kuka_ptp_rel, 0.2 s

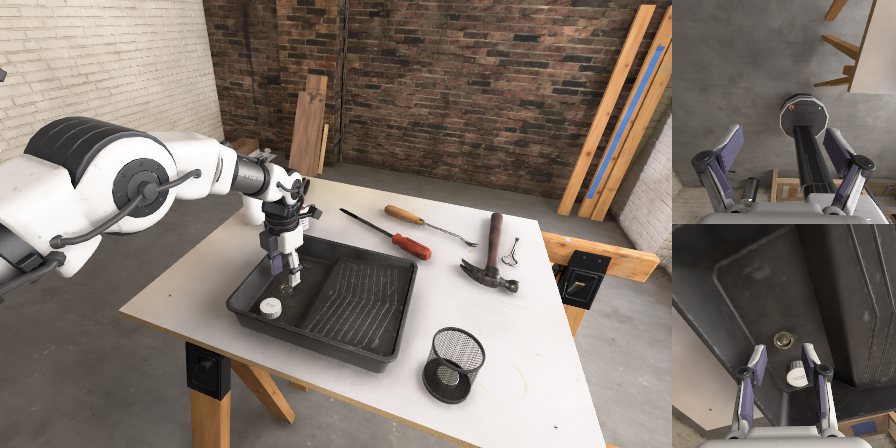R joints 109 5 50 -2 -59 16, 719 -303 54, 0 0 -100, -34 -94 0, 45. L joints 153 0 90 0 -63 0, 563 248 305, 0 0 -100, 0 -100 0, 96. Torso joints 755. Camera 250 -576 545, 79 27 -55, 34 -94 3

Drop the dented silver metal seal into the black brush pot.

R: PTP_REL {A1 -1.87, A2 -0.09, A3 -0.59, A4 0.19, A5 1.29, A6 -0.04}
L: PTP_REL {A1 0.07, A2 0.04, A3 0.11, A4 -0.03, A5 0.05, A6 -0.01}
